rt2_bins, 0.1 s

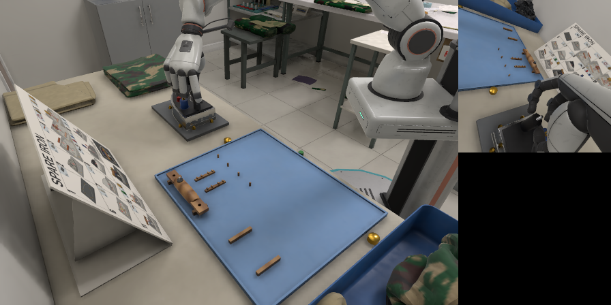R 720 109 101, 0 0 -100, 17 99 1, 7, tips 9 46 154, 41 85 156, 9 63 99, -14 59 88, -30 57 79. Base. Camera 537 955 551, 7 -79 -61, -100 -8 -2

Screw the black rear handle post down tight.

0 128 128 128 128 128 128 255 130 131 127 126 125 127 128 128 128 128 128 128 128 128 128 128 128 128
